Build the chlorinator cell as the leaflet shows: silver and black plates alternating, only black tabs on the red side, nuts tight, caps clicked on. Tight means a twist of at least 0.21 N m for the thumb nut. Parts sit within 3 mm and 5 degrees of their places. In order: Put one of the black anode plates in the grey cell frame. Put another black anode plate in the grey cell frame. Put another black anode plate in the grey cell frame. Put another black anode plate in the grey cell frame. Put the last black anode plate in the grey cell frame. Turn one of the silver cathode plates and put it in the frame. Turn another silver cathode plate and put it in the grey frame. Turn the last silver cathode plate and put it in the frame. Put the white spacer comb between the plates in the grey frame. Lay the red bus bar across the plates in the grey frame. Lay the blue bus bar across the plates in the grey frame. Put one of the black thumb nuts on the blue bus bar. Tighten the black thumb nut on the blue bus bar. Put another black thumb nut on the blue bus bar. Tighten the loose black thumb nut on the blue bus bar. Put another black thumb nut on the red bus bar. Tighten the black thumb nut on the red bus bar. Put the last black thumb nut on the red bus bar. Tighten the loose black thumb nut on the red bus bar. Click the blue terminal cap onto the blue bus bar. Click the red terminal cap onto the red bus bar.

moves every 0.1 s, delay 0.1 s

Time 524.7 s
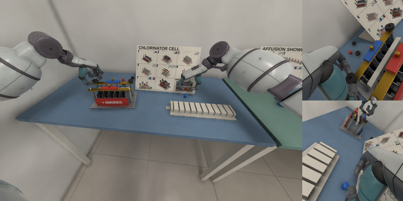C540 R556586381501600500402500517019t525531633i525586635m509554593e620547277 L414573381500600500455500411013t525465633i526420635m509444586e336562276

Lt497494498i503507498
Lt497493498i505507498
Lt495492498i505508498
Lt495492498i505508497
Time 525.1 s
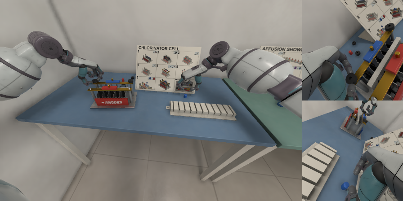C540 R556586381501600500402500517019t525531633i525586635m509554593e620547277 L414573381500600500455500411012t521464634i530421635m509444586e336562276

Lt495491498i504509497
Lt496490498i503509497
Li502509497
Lt497498500i503503500
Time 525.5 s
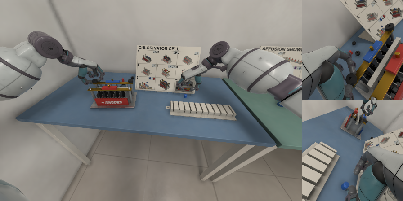C540 R556586381501600500402500517019t525531633i525586635m509554593e620547277 L414573381500600500455500411006t512461633i538424635m509444586e336562276

Lt497501500i503500500
Lt497503500i502498499
Lt501504500i499496499
Lt508505500i493494500
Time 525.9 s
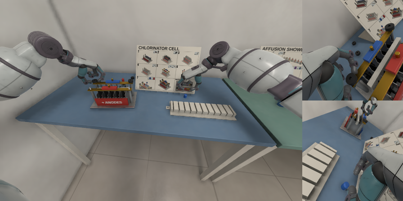C540 R556586380501600500402500517019t525531633i525586635m509554593e620547277 L414573381500600500455500411007t509462633i542424635m509444586e336562276

Lt514505500i488494500
Lt514504500i487496500
Lt509501500i491500500
Lt504497499i496505499
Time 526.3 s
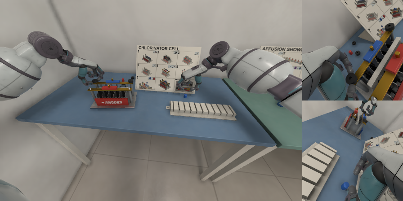C540 R556586381501600500402500517019t525531633i525586635m509554593e620547277 L414573381500600500455500411016t523467633i529417635m509444586e336562276

Lt501493499i499508499
Lt500493498i501508498
Lt499493498
Lt498493498i503506498
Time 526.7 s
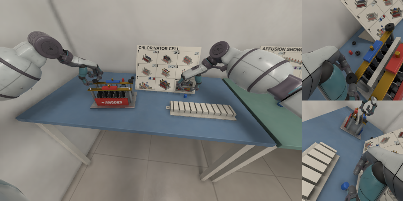C540 R556586381501600500402500517019t525531633i525586635m509554593e620547277 L414573381500600500455500411012t525465633i526421635m509444586e336562276

Lt497493498i504506498
Lt496493498i505507498
Lt495492498i505508498
Lt495491498i505508497
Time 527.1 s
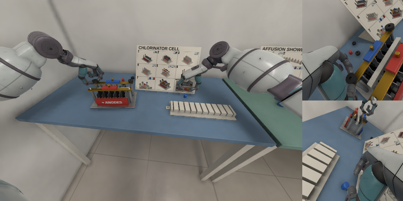C540 R556586381501600500402500517019t525531633i525586635m509554593e620547277 L414573381500600500455500411011t520464633i532422635m509444586e336562276

Lt496490498i504509497
Lt497491499
Lt497497500i503503500
Lt496500500i502500500
